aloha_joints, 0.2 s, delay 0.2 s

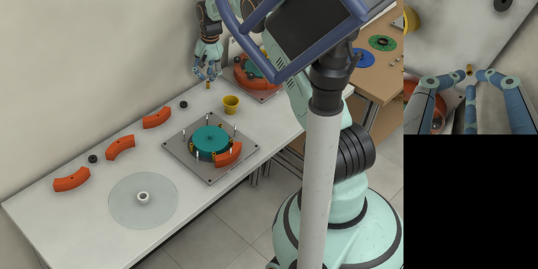R joints 26 47 74 5 51 -20, 545 -275 898, 4 -1 -100, 99 -15 4, 21, tips 0 -18 147, 16 9 147, -16 9 147. Torso joints 288. Base. Camera -211 755 1932, 42 -55 -72, -79 -61 1
[0.460, 0.819, 1.289, 0.083, 0.888, -0.352, 0.15, 0.000, -0.018, 0.147, 0.016, 0.009, 0.147, -0.016, 0.009, 0.147, 0.288, 0.000, 0.000, 0.000]

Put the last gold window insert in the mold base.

[0.459, 0.825, 1.296, 0.084, 0.875, -0.353, 0.15, 0.000, -0.019, 0.147, 0.016, 0.009, 0.147, -0.016, 0.010, 0.147, 0.288, 0.000, 0.000, 0.000]
